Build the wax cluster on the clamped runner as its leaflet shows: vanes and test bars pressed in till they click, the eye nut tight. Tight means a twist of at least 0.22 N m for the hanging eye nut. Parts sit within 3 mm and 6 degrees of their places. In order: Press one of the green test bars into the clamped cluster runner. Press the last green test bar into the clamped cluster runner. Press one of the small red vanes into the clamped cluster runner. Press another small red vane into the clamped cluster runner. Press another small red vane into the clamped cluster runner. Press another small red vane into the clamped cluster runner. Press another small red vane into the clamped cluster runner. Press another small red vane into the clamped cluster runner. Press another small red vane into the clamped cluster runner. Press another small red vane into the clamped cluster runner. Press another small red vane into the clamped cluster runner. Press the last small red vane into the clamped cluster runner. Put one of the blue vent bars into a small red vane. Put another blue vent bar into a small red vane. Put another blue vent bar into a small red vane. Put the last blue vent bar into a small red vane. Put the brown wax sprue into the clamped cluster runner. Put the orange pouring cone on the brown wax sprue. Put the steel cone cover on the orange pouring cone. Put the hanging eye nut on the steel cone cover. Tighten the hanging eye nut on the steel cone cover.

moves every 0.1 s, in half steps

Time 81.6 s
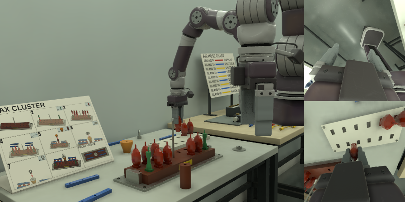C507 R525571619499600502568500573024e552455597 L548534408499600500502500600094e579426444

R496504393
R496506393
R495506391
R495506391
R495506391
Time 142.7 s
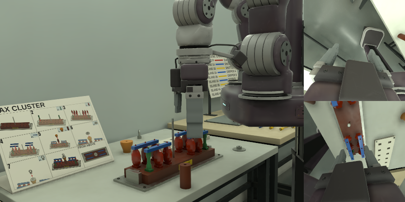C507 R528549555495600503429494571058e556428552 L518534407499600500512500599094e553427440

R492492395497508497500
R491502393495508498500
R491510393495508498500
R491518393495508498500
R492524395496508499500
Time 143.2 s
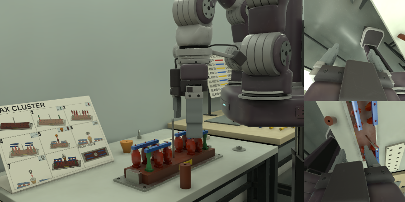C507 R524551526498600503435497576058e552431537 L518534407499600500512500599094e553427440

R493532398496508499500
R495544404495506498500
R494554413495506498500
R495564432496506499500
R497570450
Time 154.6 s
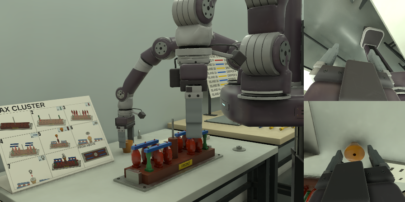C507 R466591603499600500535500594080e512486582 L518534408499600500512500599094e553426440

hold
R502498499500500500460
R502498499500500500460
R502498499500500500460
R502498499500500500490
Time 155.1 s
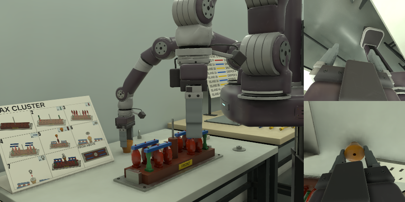C507 R466591603500600500535500594057e512486582 L518534408499600500512500599094e553427440

R502492499500500500490
R503468497500500500490
R506440494
R515418484
R526410472
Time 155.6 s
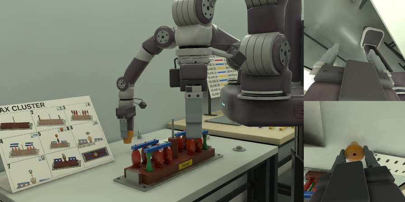C507 R468577600499600501535500594057e514475580 L518534408499600500512500599094e553426440

R536412459
R546420450
R551430441
R557438435
R562444431
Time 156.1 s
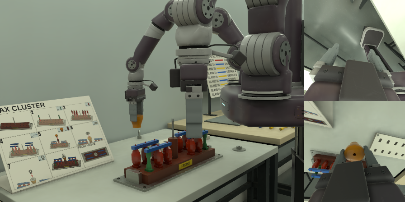C507 R481558585499600501535500594057e524452571 L518534407499600500512500599094e553427440

R566450428
R565458426
R567462425
R567462425
R567464425
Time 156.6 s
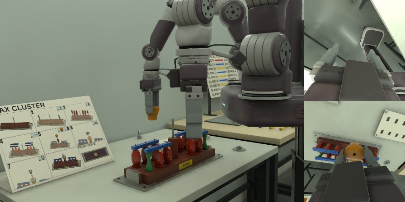C507 R498547564499600501535500594057e539437558 L518534407499600500512500599094e553427440

R567464425
R564466430
R557472439
R546482450
R537494461
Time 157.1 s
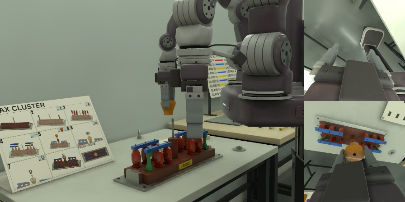C507 R513541547499600501535500594057e553428550 L518534407499600501512500599094e553427440

R528502471
R515502484
hold
hold
hold
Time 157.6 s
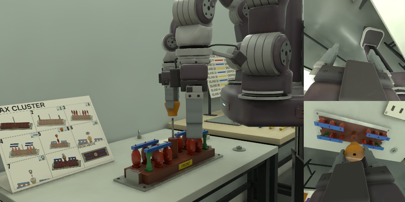C507 R515541544500600500535500594057e555428548 L518534407499600501512500599094e553427440

R503498501501500502500
R502500499
R502502499
R501504502
R501508502
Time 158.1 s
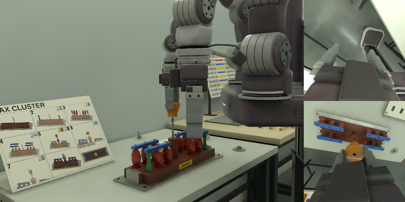C507 R515542544499600500535500594057e555428548 L518534407499600501512500599094e553427440

R501510502
R501512502
R503514501
hold
hold
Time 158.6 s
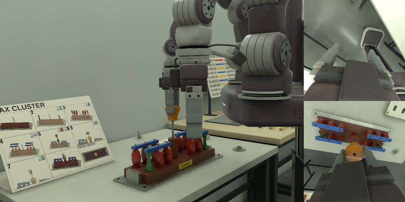C507 R515545544499600500535500594057e552430548 L518534407499600501512500599094e553427440

hold
hold
R501500502
hold
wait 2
R501528502
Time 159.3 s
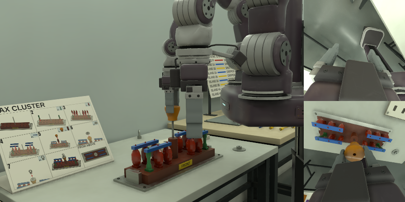C507 R515546544499600500535500594057e552430548 L518534407499600501512500599094e553427440

R501556502
R501564502
R501560502
R503548501
R503534501
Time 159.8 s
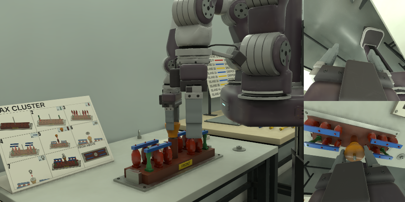C507 R515562544499600500535500594057e540439547 L518534407499600501512500599094e553427440

R503518501
hold
hold
hold
R501504502500500500515
hold
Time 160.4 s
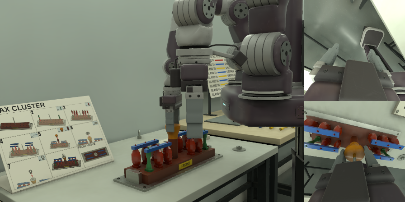C507 R515563544499600500535500594057e539440546 L518534407499600501512500599094e553427440

hold
hold
R503482501
R503452503
R503438514
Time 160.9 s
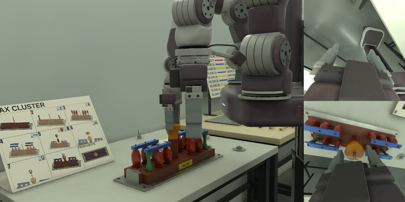C507 R515559545498600500535500594072e542437547 L518534407499600501512500599094e553427440

R504440528
R507452549499502498500
R510468569499504498500
R516484586
R522500598500504500500
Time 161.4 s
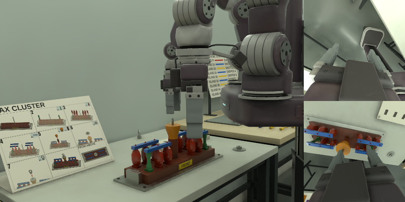C507 R517548559499600499536501593072e551430555 L518534407499600501512499599094e553427440

R530514602502506499500
R538524599502506499500
R545532590502504499500
R550538580502504499500
R553540572504506499500
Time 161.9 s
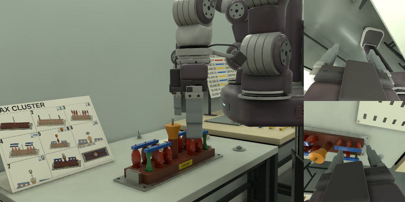C507 R528555584498600498540502591072e552434570 L518534407499600501512499599094e553427440

R559544564504506499500
R564546556
R568546548503504501500
R574548540502506499500
R582548532502506499500
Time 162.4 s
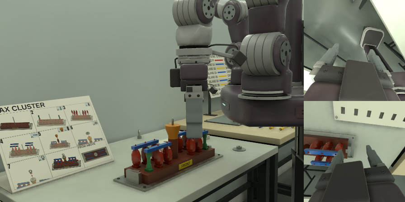C507 R545568598498600499545502589072e556443586 L518534408499600501512500599094e553427440

R585548525502506499500
R591548516504504499500
R596548508504504499500
R598548501502506499500
R597546493
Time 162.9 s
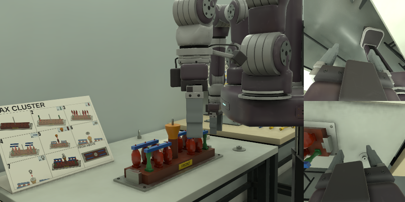C507 R569581603497600499549502587072e574456589 L518534408499600501512500599094e553427440

R597544487501504497500
R590538485501504497500e562534508 Le500498500
R577532483501504497500e555528510 Le500496500
R554524485e539518514
R524512491
